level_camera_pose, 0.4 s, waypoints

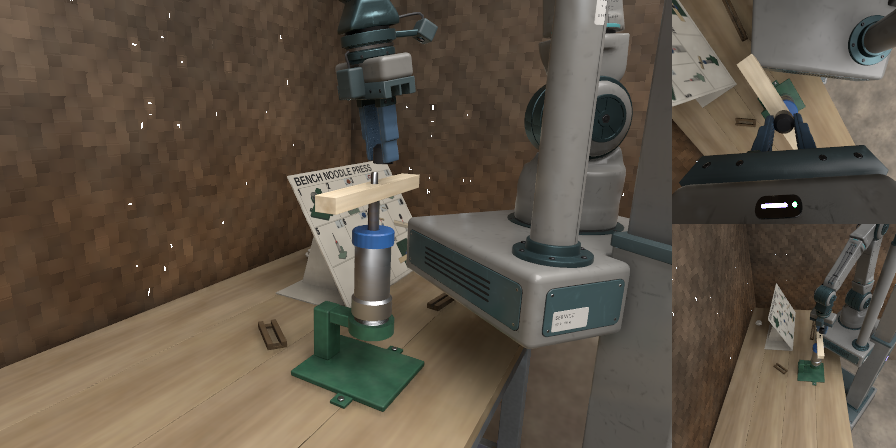R 63 52 625, 16 98 9, 50 0 -87, 27. Base. Camera 390, 0 24 97, 100 0 0
R516513406516598509550500413027 B500500500

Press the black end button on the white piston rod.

R516513406515598509550500414000
